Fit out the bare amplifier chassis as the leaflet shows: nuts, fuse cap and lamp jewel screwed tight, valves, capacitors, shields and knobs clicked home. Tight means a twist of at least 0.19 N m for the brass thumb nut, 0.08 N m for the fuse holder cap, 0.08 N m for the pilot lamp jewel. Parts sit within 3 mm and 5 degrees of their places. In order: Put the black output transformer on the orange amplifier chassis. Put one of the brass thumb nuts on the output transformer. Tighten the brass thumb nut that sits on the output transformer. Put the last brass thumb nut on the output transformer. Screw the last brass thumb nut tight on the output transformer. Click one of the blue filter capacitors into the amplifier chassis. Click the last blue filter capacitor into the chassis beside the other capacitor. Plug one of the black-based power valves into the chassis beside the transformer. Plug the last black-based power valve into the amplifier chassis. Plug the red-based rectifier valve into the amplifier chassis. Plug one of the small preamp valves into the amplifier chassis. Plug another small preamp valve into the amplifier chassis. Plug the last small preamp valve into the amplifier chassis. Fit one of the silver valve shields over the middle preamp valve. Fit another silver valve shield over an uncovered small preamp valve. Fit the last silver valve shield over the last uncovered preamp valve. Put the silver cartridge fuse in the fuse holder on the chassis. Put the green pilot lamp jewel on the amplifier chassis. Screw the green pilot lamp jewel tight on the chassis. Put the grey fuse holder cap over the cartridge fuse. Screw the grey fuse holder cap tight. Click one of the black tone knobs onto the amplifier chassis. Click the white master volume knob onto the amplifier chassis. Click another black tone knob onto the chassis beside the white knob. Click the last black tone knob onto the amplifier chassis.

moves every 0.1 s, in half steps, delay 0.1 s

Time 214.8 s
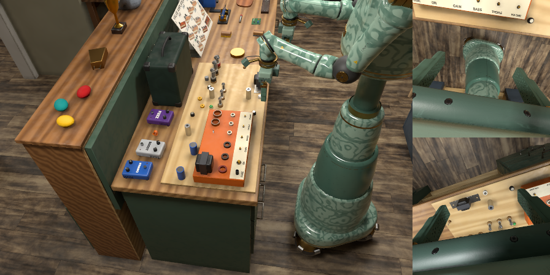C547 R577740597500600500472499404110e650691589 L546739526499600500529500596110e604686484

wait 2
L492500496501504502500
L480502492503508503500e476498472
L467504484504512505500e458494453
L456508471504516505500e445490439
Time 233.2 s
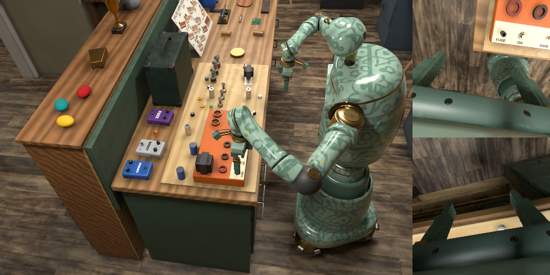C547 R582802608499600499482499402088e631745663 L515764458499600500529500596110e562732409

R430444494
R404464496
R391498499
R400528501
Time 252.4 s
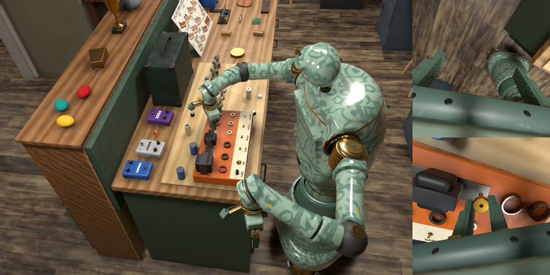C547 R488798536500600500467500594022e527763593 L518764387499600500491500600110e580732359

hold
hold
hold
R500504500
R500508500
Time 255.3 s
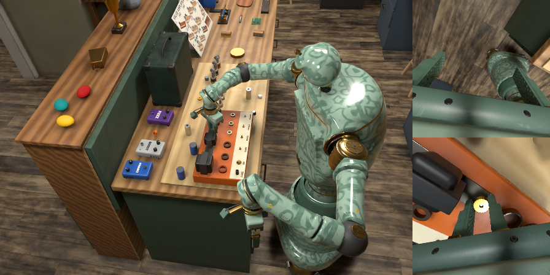C547 R487803537499600501447499585022e528764594 L518764387499600500491500600110e580732359

R500504500500620500500e497480509
R500504500500620500500
R500504500500620500500
R500504500500620500500
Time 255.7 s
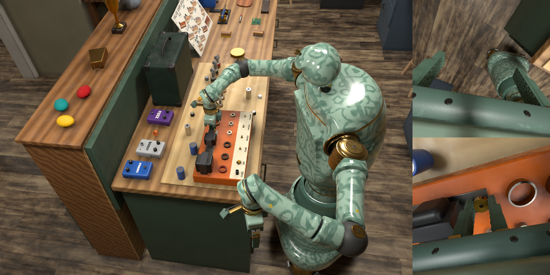C547 R488803536500600501531499595022e527759595 L518764387499600500491500600110e580732359

R502504500500622500500
R502504500500622500500
R502504500500622500500
R502504500500622500500
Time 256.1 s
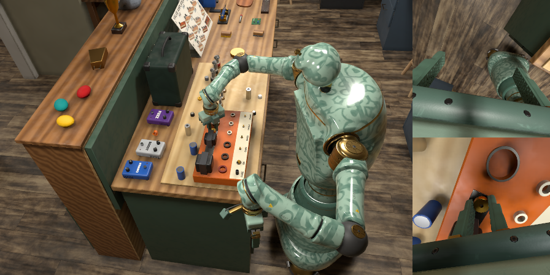C547 R488803536501600501593499537022e526753597 L518764387499600500491500600110e580732359

R502504500500622500500e498484502
R502504498500622500500
R502504498500622500500
R502504498500622500500
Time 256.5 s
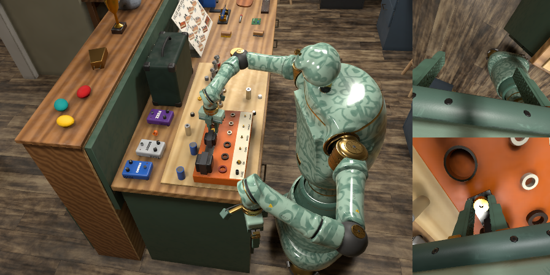C547 R487803535501600500588500453022e525748597 L518764387499600500491500600110e580732359

R502504498500622500500
R502504498498622500500
R502504498498622500500
R502504498500620500500
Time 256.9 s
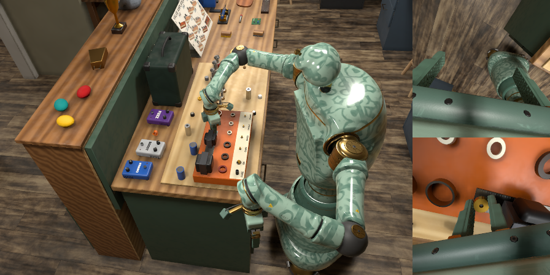C547 R487803535500600500520500402022e525743598 L518764387499600500491500600110e580732359

R502502498500622500500
R502502498500622500500
R502502498500614500500
R502502498500572500500
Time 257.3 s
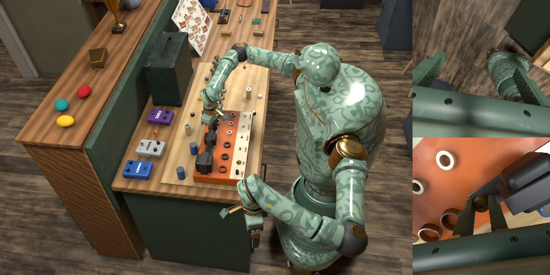C547 R487803536500600500438500422022e524738597 L518764387499600500491500600110e580732359

R502502498500528500500
hold
R502502498500502500500
hold
R502502498500492500515
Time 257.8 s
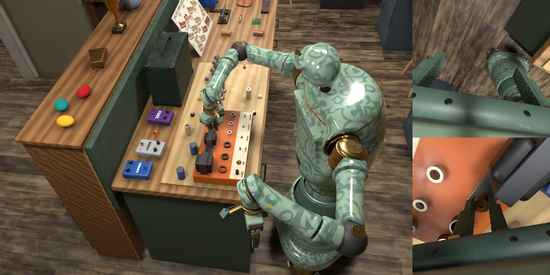C547 R487803536500600500423500437022e524736597 L518764387499600500491500600110e580732359

R502502498500450500509
R502502500500406500500
R500500502500384500500
R500500502500378500500
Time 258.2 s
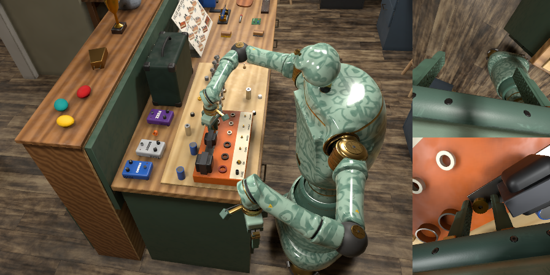C547 R487804535500600500459500409031e524738597 L518764387499600500491500600110e580732359

R500500500500378500500
R500498500500378500500
R500498502500376500500
R502500502500378500500
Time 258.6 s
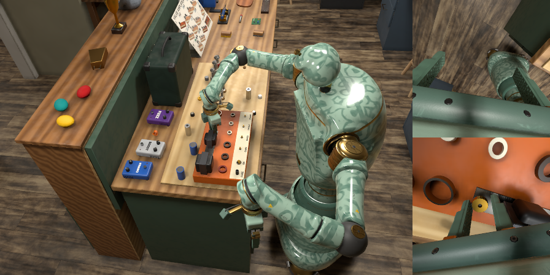C547 R487804535500600499545499411031e525743597 L518764387499600500491500600110e580732359

R502500500500376500500e504532497
R502500500500378500500
R500500500500378500500
R500500500500376502500
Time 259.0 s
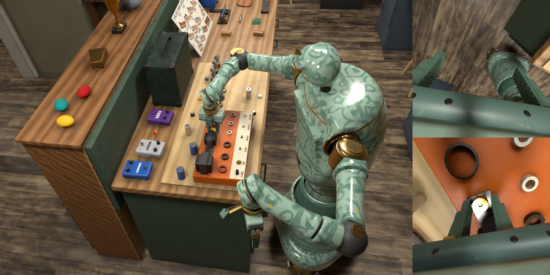C547 R488804535501600500598499479031e526749597 L518764387499600500491500600110e580732359

R500500500500376502500
R502500502500378500500
R502500502500376500500
R500498500500378500500
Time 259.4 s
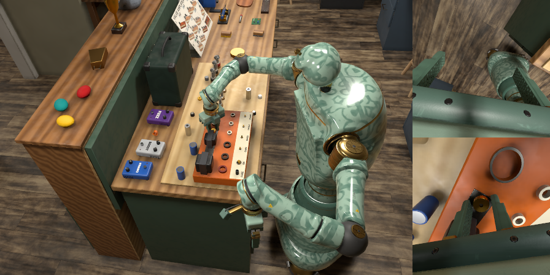C547 R488804536501600500577499564031e526754597 L518764387499600500491500600110e580732359

R500498500500378502500
R500500500500378502500e505534493
R502500500500378500500
R502500500500378500500
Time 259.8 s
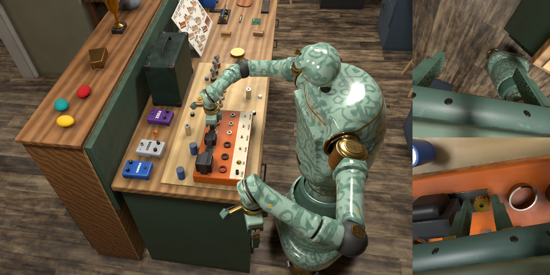C547 R488804536500600500498500600031e527760595 L518764387499600500491500600110e580732359

R500500502500376500500
R502500502500378500500
R502500500500378500500e505534485
R502500500500396500481
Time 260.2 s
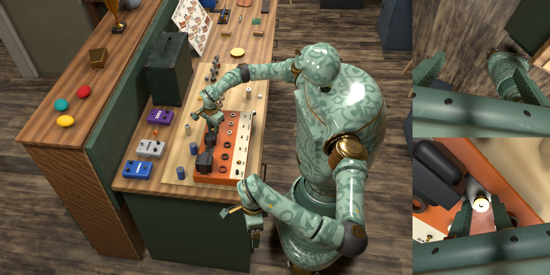C547 R488804537500600500421500561031e528765594 L518764387499600500491500600110e580732359

R500500500500476500500
R500498500500566500500
R502500498500614500500
R502500500500626500500e496472511
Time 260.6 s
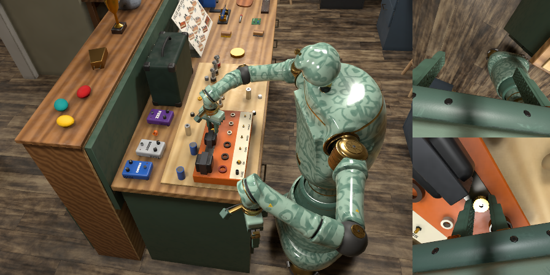C547 R487804537500600500422500562023e528767593 L518764387499600500491500600110e580732359

R502498500500622500500
R500498500500624500500
R500498500500624500500
R500498500500622500500
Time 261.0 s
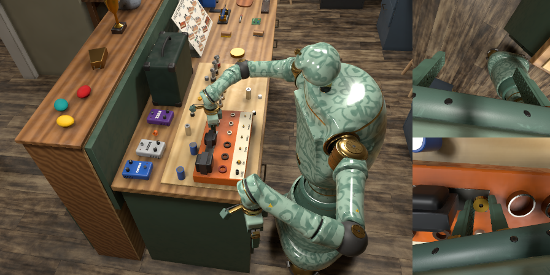C547 R488804536500600500501500600023e527761595 L518764387499600500491500600110e580732359

R500498500500622500500
R500498500500622500500e494478503
R502498500500622500500
R502498500500620500500
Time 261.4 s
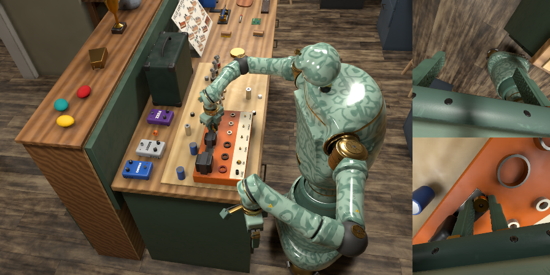C547 R488804536500600500578500562023e526755597 L518764387499600500491500600110e580732359

R502498500500624500500
R502498500500624500500
R502498500500622500500
R502498500500622500500
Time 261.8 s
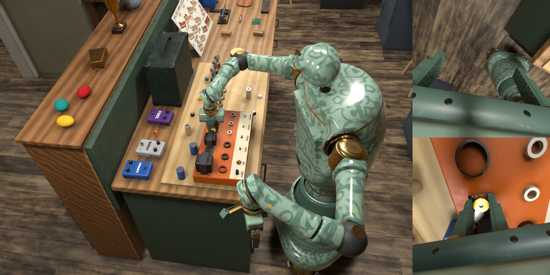C547 R487804535500600500597500478023e525750597 L518764387499600500491500600110e580732359

R502498500500624500500
R502498500500622500500
R502498500500622500500
R502498500500620500500
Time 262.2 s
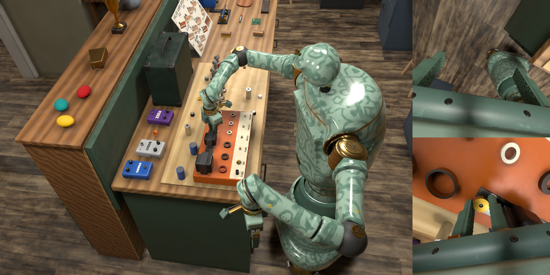C547 R487804535500600500543500410023e525744597 L518764387499600500491500600110e580732359

R502498500500624500500
R502498500500624500500
R502498500500622500500
R502498498500614500500e500484498
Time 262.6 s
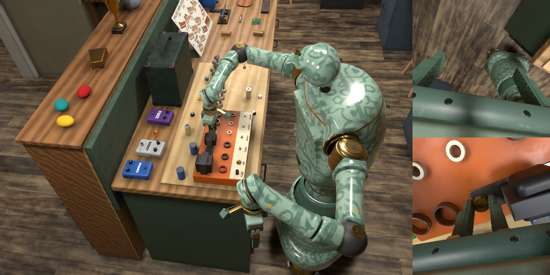C547 R486804536500600500456500410023e525739597 L518764387499600500491500600110e580732359

R502498498500572500500
hold
R502498498500504500500
hold
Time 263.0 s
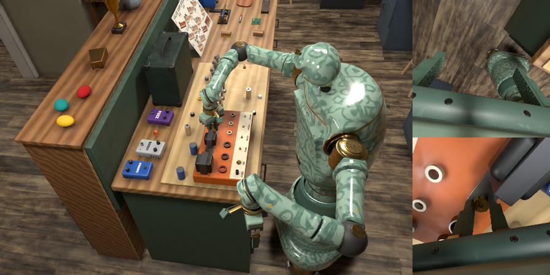C547 R486804536500600500422500437023e524737597 L518764387499600500491500600110e580732359

R502498498500492500514
R502498498500450500508
R502498498500404500500
R500500500500382500500
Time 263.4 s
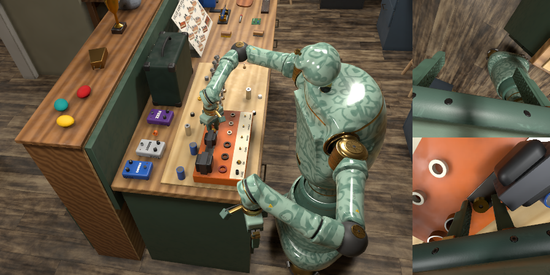C547 R486804536500600500439500421031e524737597 L518764387499600500491500600110e580732359

R500500502500376500500
R500500502500376500500
R500498500500378500500
R500498500500376500500
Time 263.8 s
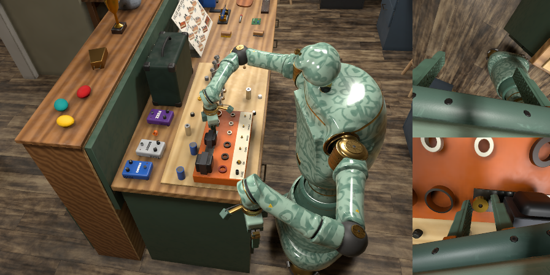C547 R487804535500600499524499403031e525742597 L518764387499600500491500600110e580732359

R502500500500378500500
R502500502500380500500
R502498502500376500500
R502498502500378500500
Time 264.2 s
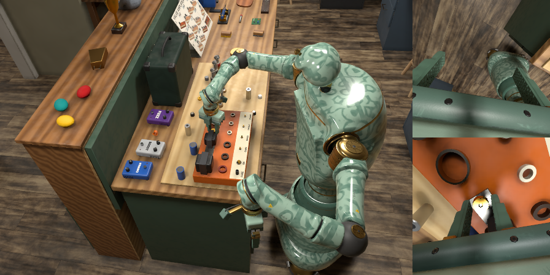C547 R487804535501600500591499458031e525747597 L518764387499600500491500600110e580732359

R502500500500376500500
R500500500500376500500
R500500500500378502500e503532495
R500500500500378502500
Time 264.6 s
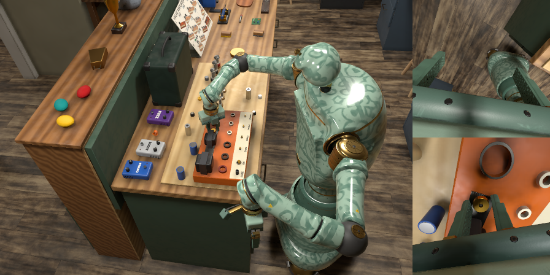C547 R488804535501600500589499545031e526752597 L518764387499600500491500600110e580732359

R500502500500378500500
R500500500500378500500
R502500500500378500500
R502500500500378500500
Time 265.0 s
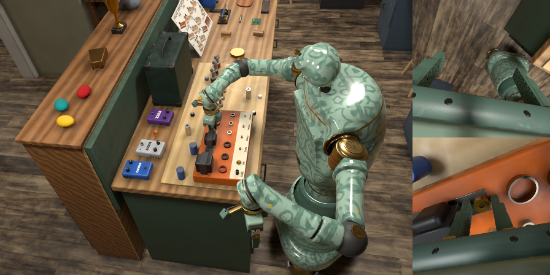C547 R488804536500600501520499598031e527758596 L518764387499600500491500600110e580732359

R502500500500378500500e507532491
R500498500500376502500
R502498500500378502500
R502498500500378500500
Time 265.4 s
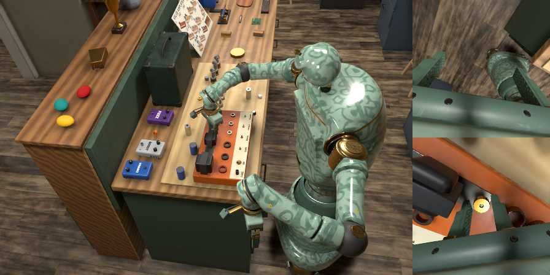C547 R487804537499600501436499577031e528764594 L518764387499600500491500600110e580732359

R502500500500392500481
R500500500500476500500e501512496
R500500500500566500500
R502500500500614500500
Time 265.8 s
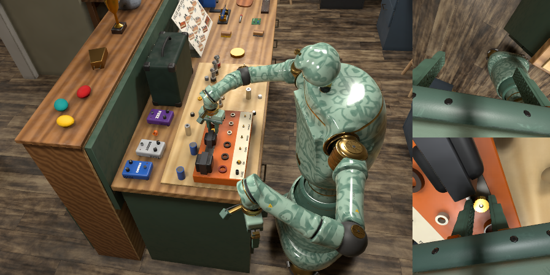C547 R487804537499600500410499544024e528768592 L518764387499600500491500600110e580732359

R502500500500624500500
R502500500500624498500
R502500500500622500500e497476509
R502500500500622500500
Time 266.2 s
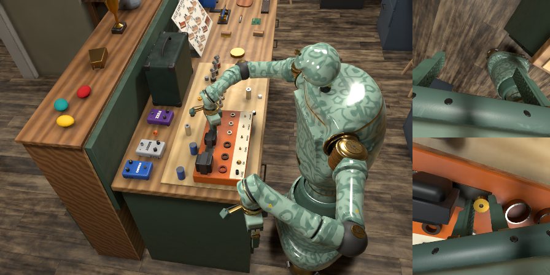C547 R488804537500600501479499598024e527762595 L518764387499600500491500600110e580732359

R502500498500622500500
R502500498500622500500
R502500500498622500500
R502500500498622500500
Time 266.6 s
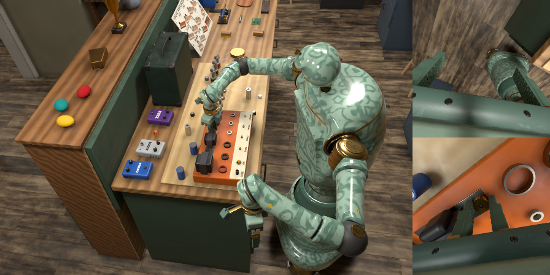C547 R488804536500600501562499578024e526756596 L518764387499600500491500600110e580732359

R502500498500624500500
R502500498500624500500
R502500498500622500500
R502500498498622500500
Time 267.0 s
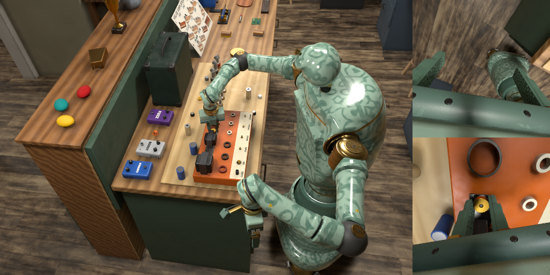C547 R488804535500600501600500499024e526750597 L518764387499600500491500600110e580732359

R502500500498622500500e498486502
R502500500500622500500
R502500500500620500500
R502500500500622500500
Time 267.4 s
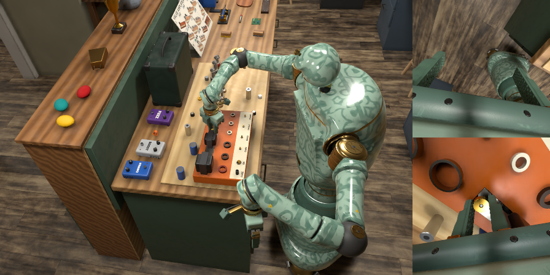C547 R487804535500600500562500422024e525746597 L518764387499600500491500600110e580732359

R502500500498624500500
R502500500498624500500
R502500500500624500500
R502500500500622500500
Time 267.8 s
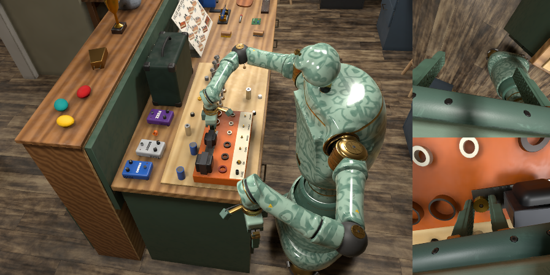C547 R486804536500600500477499403024e525741598 L518764387499600500491500600110e580732359

R502500500500614500500
R502500500500574500500
hold
R502500500500504500500
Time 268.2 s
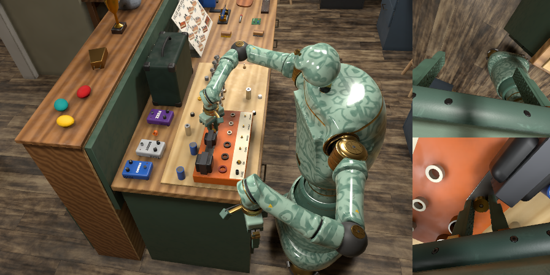C547 R486804536499600500423499437024e524736597 L518764387499600500491500600110e580732359

hold
hold
R502500500500448500515
R502500500500398500508
